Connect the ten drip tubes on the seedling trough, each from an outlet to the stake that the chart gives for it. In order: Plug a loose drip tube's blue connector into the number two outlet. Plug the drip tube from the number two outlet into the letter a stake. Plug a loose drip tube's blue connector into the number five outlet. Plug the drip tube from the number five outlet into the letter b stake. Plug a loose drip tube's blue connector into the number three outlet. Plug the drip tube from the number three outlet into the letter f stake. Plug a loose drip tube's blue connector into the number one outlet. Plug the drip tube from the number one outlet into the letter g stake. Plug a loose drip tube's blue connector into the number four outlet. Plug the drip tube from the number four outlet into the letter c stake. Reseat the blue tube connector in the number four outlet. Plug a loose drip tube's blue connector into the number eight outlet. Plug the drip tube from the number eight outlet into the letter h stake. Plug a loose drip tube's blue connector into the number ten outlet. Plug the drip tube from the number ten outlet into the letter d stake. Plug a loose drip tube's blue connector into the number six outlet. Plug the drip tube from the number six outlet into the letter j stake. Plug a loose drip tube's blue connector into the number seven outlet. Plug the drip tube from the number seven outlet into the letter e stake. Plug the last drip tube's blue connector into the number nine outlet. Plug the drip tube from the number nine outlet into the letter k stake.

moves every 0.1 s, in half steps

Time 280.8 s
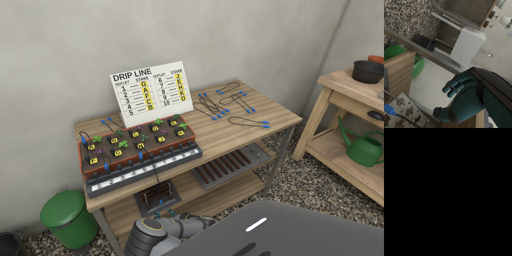C539 R469709364455537581412499452030t513518604i518561605m504561605e471633304

hold
hold
R502500501
R502508501e501508502
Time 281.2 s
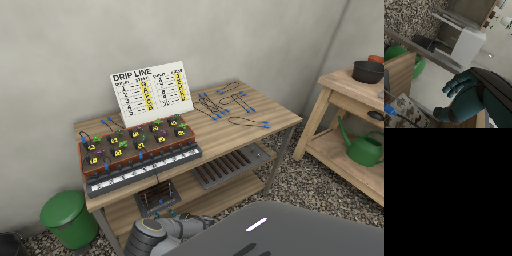C539 R470709364455537581412500452030t513518604i518561605m504561605e471633304

R502526501e501524502
R501546502e501544502
R501564502e501562502
R501572502e499570502
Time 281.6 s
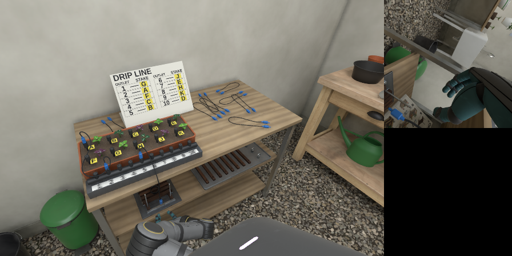C539 R470716364455537581412500452030t513518604i518561605m504561605e472638304

R500574500e499572504
R500564500e498562501
R500548500e499550498
Re501532496
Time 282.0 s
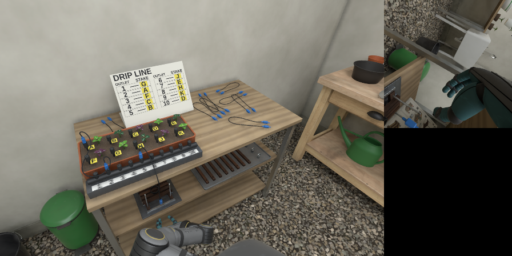C539 R469726364455537581412500452030t513518604i518561605m504561605e471648305

hold
R501504502
hold
hold
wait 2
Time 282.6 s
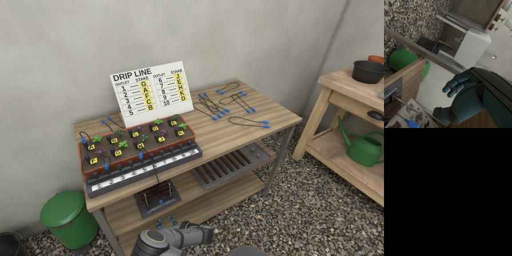C539 R469727364455537581412500452030t513518604i518561605m504561605e471650304

R503502510501498502500
R504504522501498504500
R505508540504494507500e515522546
R506512555507492510500e523524564
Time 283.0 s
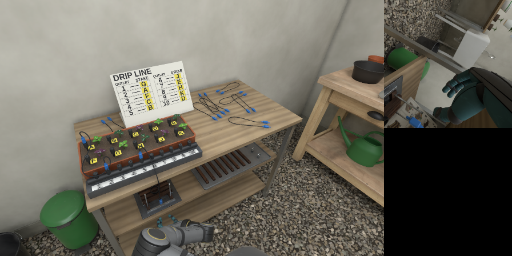C539 R470727367453535581413498451030t513518604i518561605m504561605e472652306

R505516567507490510500
R501518575507492510500
R490518574507494508500
R482518568504496507500
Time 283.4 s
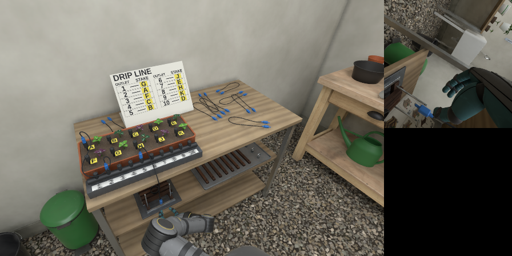C539 R469730378448530580415496447030t513518604i518561605m504561605e476657316

R478516554
R481514541e512512519
R486508525
hold
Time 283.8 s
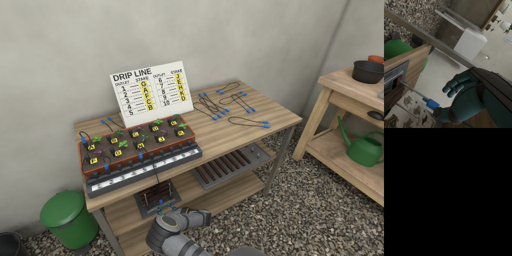C539 R467732384447529580416495446030t513518604i518561605m504561605e478660320

hold
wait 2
R497500503
R496502507502498499500i500499500
R491504513502498501500t500501500m500499500
